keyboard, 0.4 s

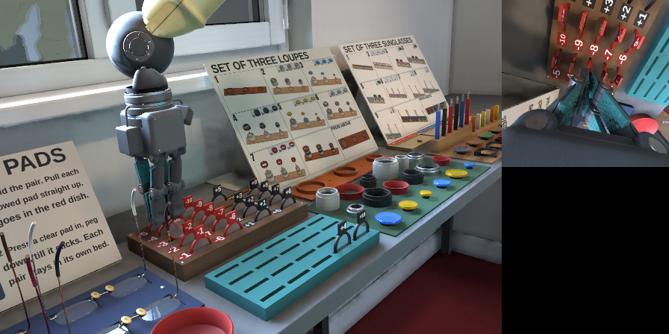R -146 238 601, 0 100 0, 70 0 -71, 3. Camera 294, -2 30 96, 100 8 0

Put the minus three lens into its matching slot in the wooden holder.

> f16 x3
